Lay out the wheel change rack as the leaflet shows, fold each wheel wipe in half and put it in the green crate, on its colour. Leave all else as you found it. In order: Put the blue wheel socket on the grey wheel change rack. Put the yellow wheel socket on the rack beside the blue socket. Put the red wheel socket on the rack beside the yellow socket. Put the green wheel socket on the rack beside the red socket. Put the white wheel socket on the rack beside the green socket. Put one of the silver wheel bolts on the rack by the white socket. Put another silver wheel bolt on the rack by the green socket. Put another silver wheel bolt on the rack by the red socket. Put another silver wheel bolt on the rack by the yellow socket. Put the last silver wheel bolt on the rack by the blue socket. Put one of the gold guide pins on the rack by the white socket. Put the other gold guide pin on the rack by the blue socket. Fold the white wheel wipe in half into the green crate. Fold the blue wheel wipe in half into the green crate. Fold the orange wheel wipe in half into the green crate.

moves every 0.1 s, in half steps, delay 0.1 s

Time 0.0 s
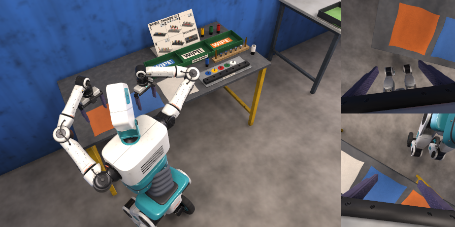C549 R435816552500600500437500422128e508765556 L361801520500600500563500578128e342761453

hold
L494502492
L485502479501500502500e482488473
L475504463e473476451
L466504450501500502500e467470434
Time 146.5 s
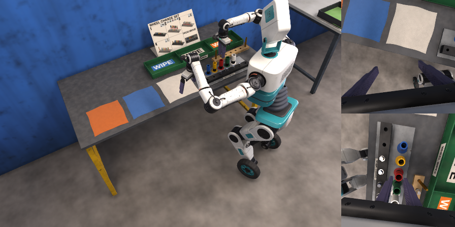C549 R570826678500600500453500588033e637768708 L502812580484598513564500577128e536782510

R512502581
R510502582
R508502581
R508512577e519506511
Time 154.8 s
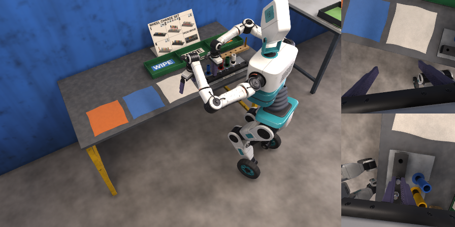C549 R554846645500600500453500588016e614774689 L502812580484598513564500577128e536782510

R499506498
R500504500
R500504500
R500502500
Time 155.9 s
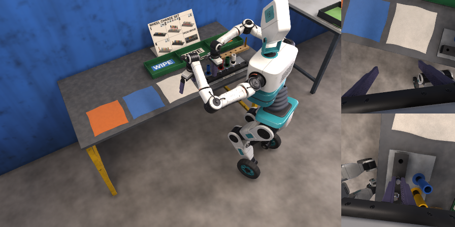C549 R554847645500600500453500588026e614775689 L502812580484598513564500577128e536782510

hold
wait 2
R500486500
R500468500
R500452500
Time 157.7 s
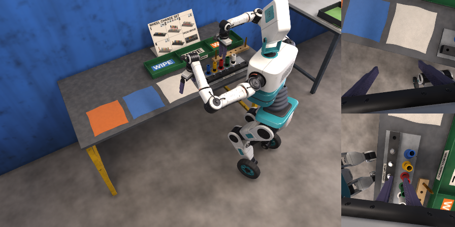C549 R571821667499600500453500588033e635764705 L502812580484598513564500577128e536782510

R556502566
R554500567
R554498567
R554496567
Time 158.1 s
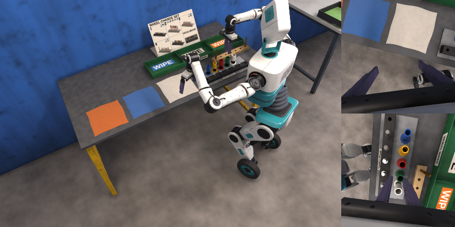C549 R583821681499600499453500588033e650766714 L502812580484598513564500577128e536782510

R554498567
R552500568502498499500e565510517
R551502566e563508513
R555500564e561512509
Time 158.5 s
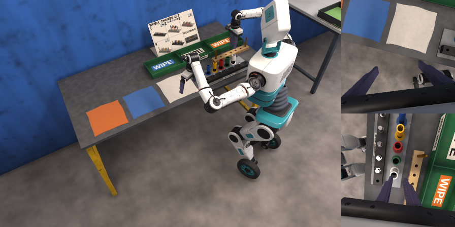C549 R595821696499600500453500588033e665769720 L502812580484598513564500577128e536782510

R555498564
R554496567
R554496567
R551500566
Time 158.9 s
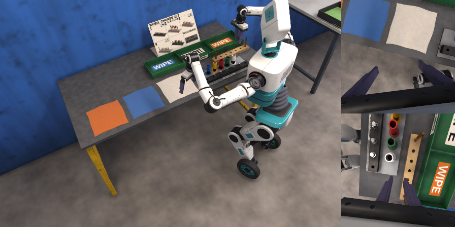C549 R607821711499600500453500588033e679773721 L502812580484598513564500577128e536782510

R549500565
R550498567
R552500568
R552506563
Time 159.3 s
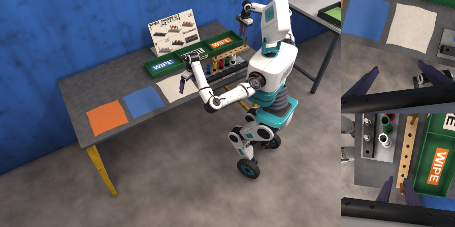C549 R619820726499600500452500588033e690777721 L502812580484598513564500577128e536782510

R548512554
R530524536
R514532518
R505530506e510502497
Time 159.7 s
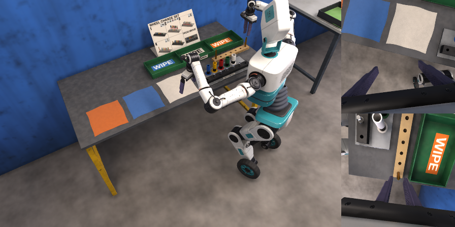C549 R628823738499600500453500588033e697781720 L502812580484598513564500577128e536782510

R503522501
R500510500
hold
hold
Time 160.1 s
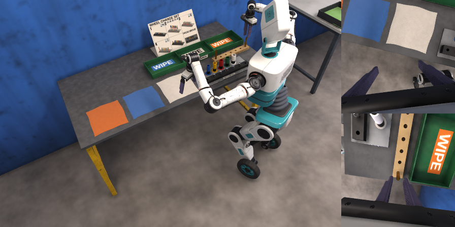C549 R629828738500600500453500588033e699781720 L502812580484598513564500577128e536782510

hold
R500510500
R500522500
R501532502
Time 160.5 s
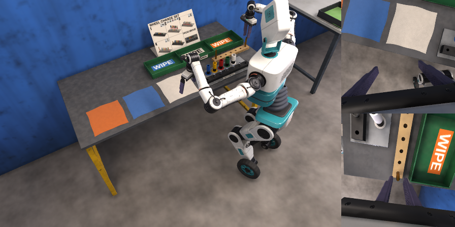C549 R629830738500600500453500588033e699782720 L502812580484598513564500577128e536782510

R499540503
R498542501
R500542500
R503536501
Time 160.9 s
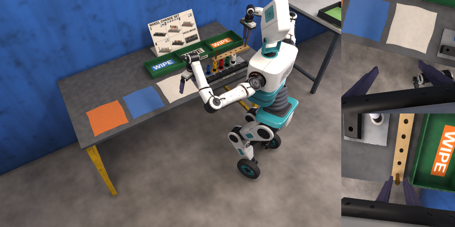C549 R629839739500600500453500588033e700784720 L502812580484598513564500577128e536782510

R503528501
R502518499
R499512498
hold
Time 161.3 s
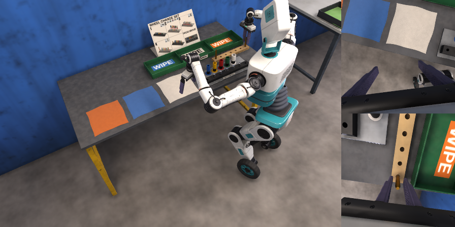C549 R629844739500600500453500588033e701786720 L502812580484598513564500577128e536782510

R500502500
hold
hold
R500500500500500500467
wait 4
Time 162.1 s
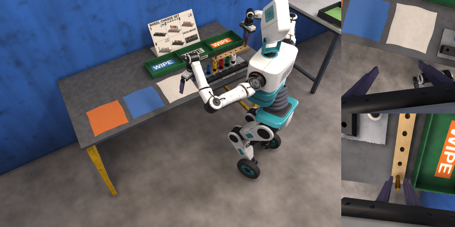C549 R629845739500600500453500588033e701786720 L502812580484598513564500577128e536782510

hold
hold
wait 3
R500490500
R500480500
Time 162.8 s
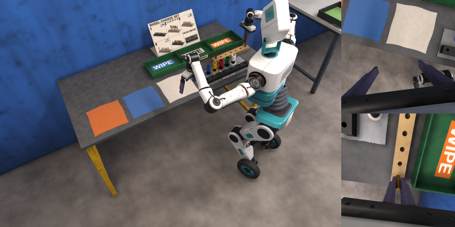C549 R629845739500600500453500588013e701786720 L502812580484598513564500577128e536782510

R500470500
R500460500
R500444496
R495436487
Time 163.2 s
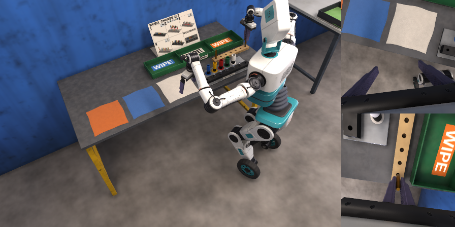C549 R629837739500600500453500588013e701785720 L502812580484598513564500577128e536782510

R491450460
R487472430e495484498
R488490419e495486498
R488496419
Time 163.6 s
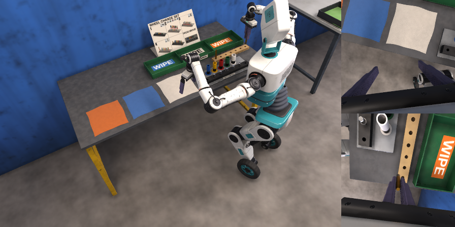C549 R627828728500600501453499588013e699781720 L502812580484598513564500577128e536782510

R488498419
R485500418
R483500414
R485500413
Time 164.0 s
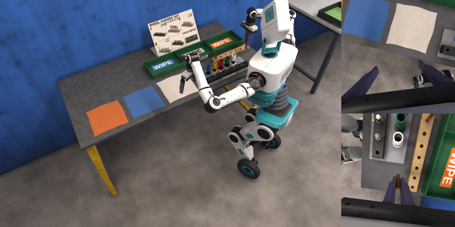C549 R624828709500600501453499588013e697780720 L502812580484598513564500577128e536782510

R485500413
R483502414e459474503
R483506419
R487512426
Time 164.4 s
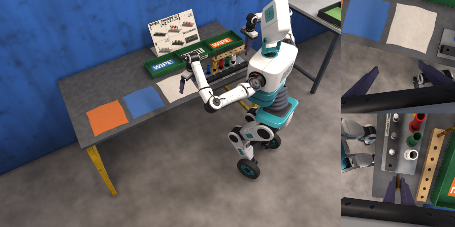C549 R621828690500600501453499588013e689775721 L502812581484598513564500577128e536782510

R492524448
R494532471
R497528490
R499520498500502500500
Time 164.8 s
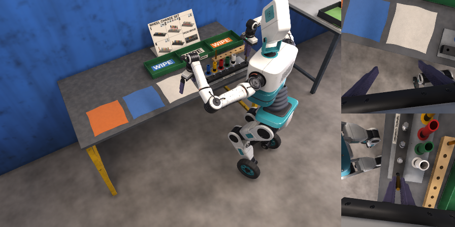C549 R619834680500600500453500588013e682774721 L502812580484598513564500577128e536782510

hold
R500502500500500500500
hold
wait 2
R503502501
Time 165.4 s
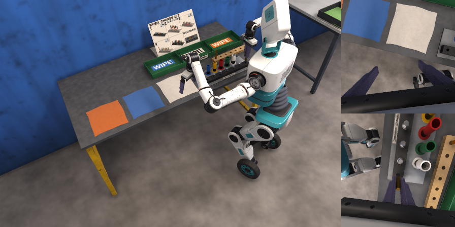C549 R619836680500600500453500588013e681775722 L502812580484598513564500577128e536782510

R504506504
R504508504
R503508501
R502508499
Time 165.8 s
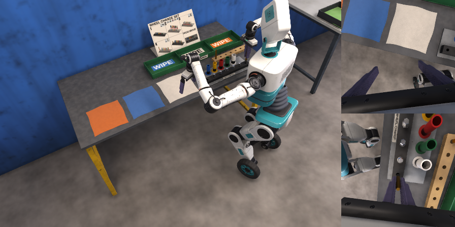C549 R620837681500600500453500588013e682776722 L502812581484598513564500577128e536782510

R501506502
R501506502
R501510502
R501512502
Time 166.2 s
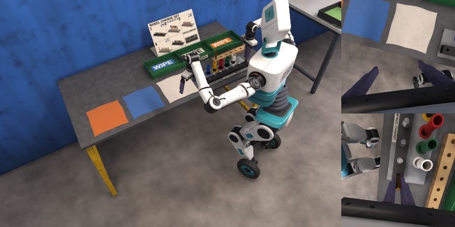C549 R620838681500600500453500588013e683777722 L502812580484598513564500577128e536782510

R501500502500500500500
hold
hold
hold
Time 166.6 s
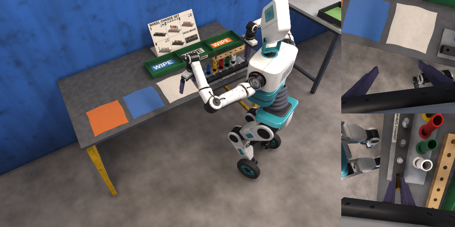C549 R620838681499600499453500588013e683777722 L502812580484598513564500577128e536782510

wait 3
R500500500
hold
R499502498
R500506500
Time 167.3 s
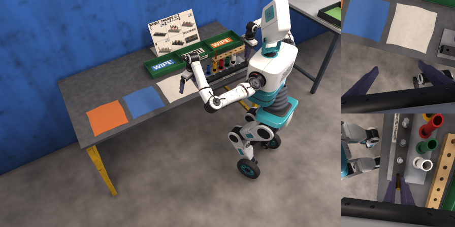C549 R620838681500600500453500588013e683777722 L502812580484598513564500577128e536782510

R500508500
R500508500
R500508500502500499500
R500508500
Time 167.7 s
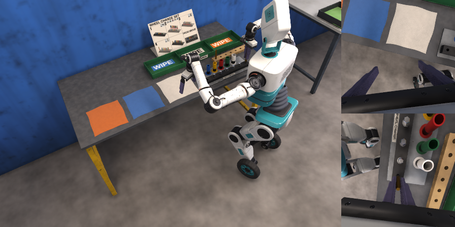C549 R620840681500600500453500588013e683777722 L502812580484598513564500577128e536782510

R500508500
R500510500
R500510500
R502510499
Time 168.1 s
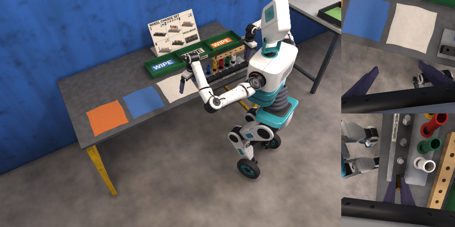C549 R620842681500600501453499588013e682778722 L502812580484598513564500577128e536782510

R502508499
R500506500
R500506500
R500504500
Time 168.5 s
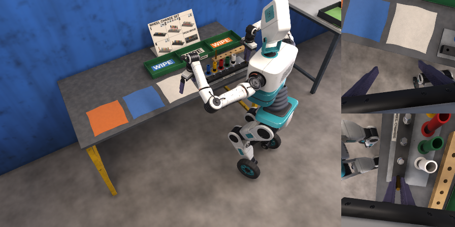C549 R620844681500600501453499588013e682779723 L502812580484598513564500577128e536782510

hold
R502506499
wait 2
R500500500
hold
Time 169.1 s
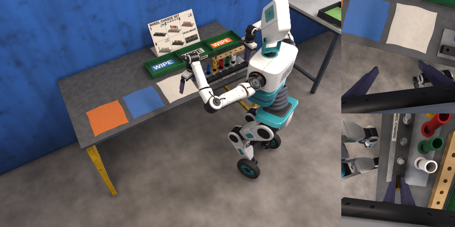C549 R620844681500600501453499588013e682779723 L502812580484598513564500577128e536782510

hold
hold
R500500500500500500520
hold
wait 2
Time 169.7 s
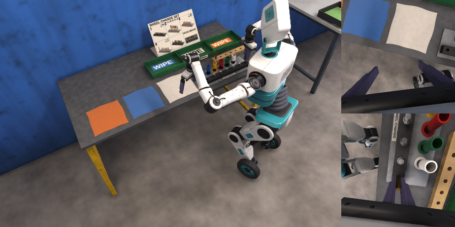C549 R620844681500600501453499588019e682779723 L502812580484598513564500577128e536782510

hold
hold
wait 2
R500488500
R500476500
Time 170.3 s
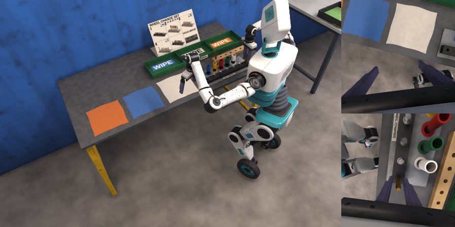C549 R620843681500600500453500588033e682779723 L502812580484598513564500577128e536782510

R500460500
R500446500
R500436500
R496432502
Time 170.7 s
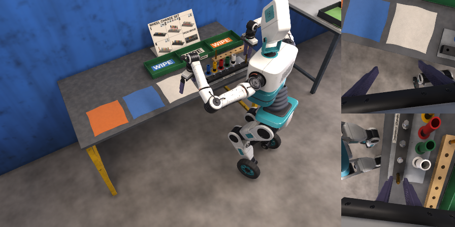C549 R620833681500600501453499588033e682776722 L502812580484598513564500577128e536782510

R486434507
R472440512e476470492
R450462521e461476493
R430486529e446486496
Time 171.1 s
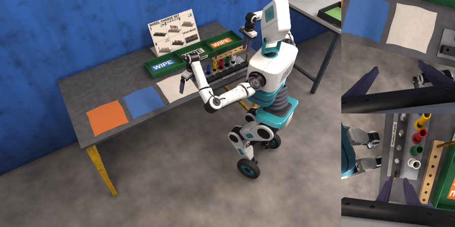C549 R615819683500600500453499588033e679770720 L502812580484598513564500577128e536782510

R420500532e440494497
R418504533500500500500e440498492
R418506533e439500491
R416506534e438500489
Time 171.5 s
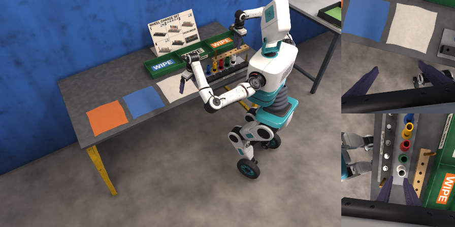C549 R598819690501600500453501588033e666768719 L502812580484598513564500577128e536782510

R416504534
R417504535
R417504535
R419506534
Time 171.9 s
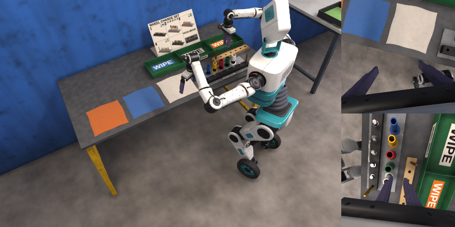C549 R579819697501600499453501588033e652768716 L502812580484598513564500577128e536781510

R426512531
R438522525
R461534515
R482540509
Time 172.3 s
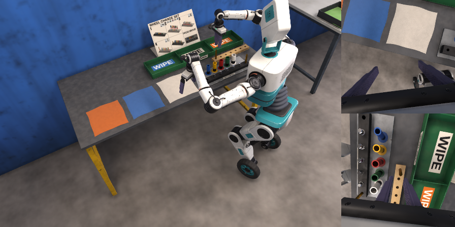C549 R565823703501600500453501588033e638769710 L502812580484598513564500577128e536781510

R495534503
R498522501
R497512499
hold
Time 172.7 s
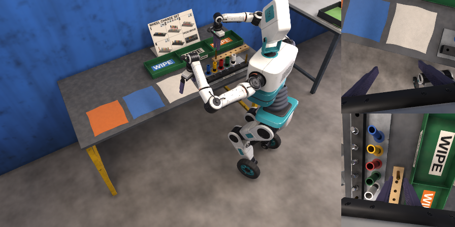C549 R563829703501600500453500588033e637773710 L502812580484598513564500577128e536781510

R500500500
hold
hold
hold
R500508500
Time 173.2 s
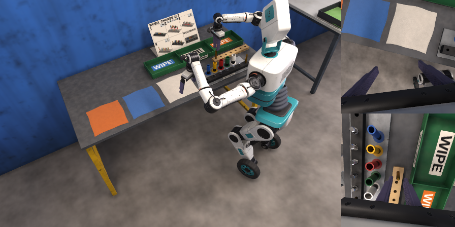C549 R563829703500600500453500588033e637773710 L502812580484598513564500577128e536781510

R500518500
R500530500
R497536499
R499540498
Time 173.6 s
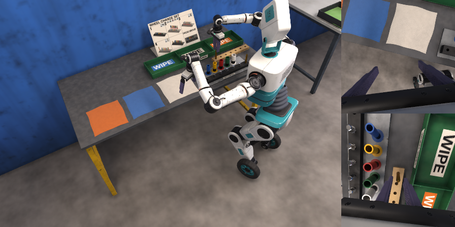C549 R563834703500600500453500588033e637775711 L502812580484598513564500577128e536781510

R501538497
R502532499
R498526501
R498518501
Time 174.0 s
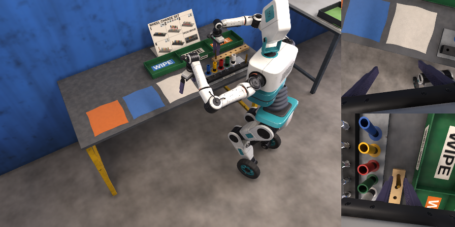C549 R563842703500600500453500588033e637779712 L502812580484598513564500577128e536781510

R500512500
hold
hold
hold
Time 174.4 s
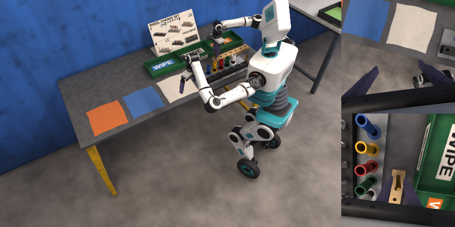C549 R563844703500600500453500588033e637780712 L502812580484598513564500577128e536781510

R500500500500500500467
hold
hold
hold
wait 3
